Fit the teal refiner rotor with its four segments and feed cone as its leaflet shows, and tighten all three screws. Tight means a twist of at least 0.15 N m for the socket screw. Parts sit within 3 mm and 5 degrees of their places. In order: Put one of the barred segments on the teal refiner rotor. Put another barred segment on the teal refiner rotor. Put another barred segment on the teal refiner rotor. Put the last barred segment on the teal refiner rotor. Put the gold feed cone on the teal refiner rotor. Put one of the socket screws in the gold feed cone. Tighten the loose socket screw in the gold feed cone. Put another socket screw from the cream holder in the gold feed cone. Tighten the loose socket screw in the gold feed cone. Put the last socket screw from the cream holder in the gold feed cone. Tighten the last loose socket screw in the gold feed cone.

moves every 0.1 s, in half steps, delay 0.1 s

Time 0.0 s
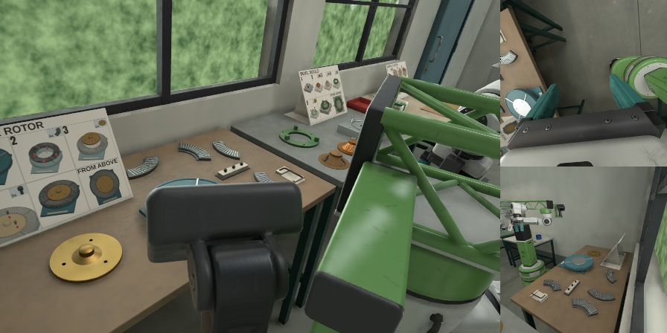C530 R613594405502597523566516427094e643577322

hold
B501498500
B502491500
B503483500
B505476500
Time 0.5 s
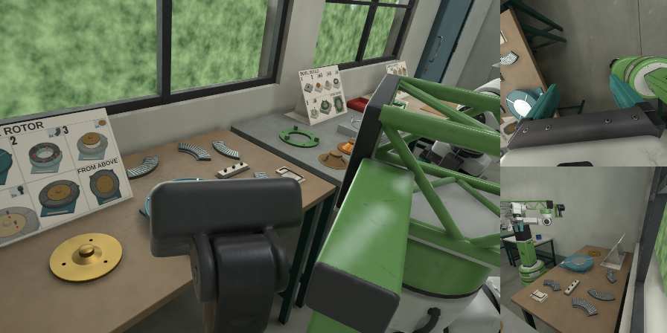C530 R614594409502597523566516427094e644577326

B507468500
B509461500
B510455500
B511450500
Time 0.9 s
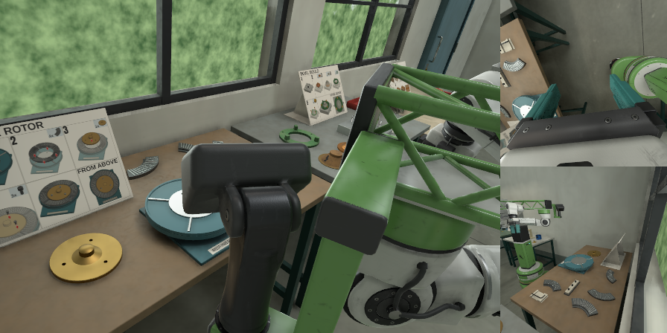C530 R618594426502597523566516427094e648577343

B512446500
B513443500
B514441500
B513441500
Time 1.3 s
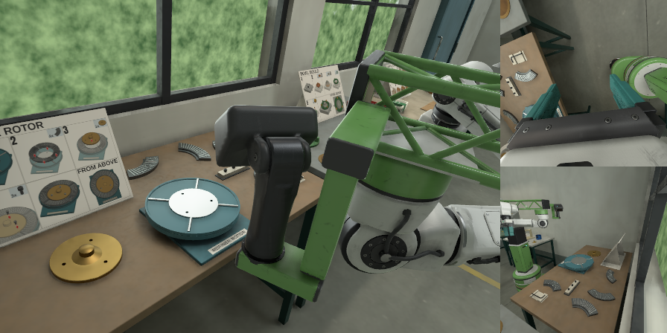C530 R624594451502597523566516427094e654577368

B513442500
B513444500
B512447500
B511451500
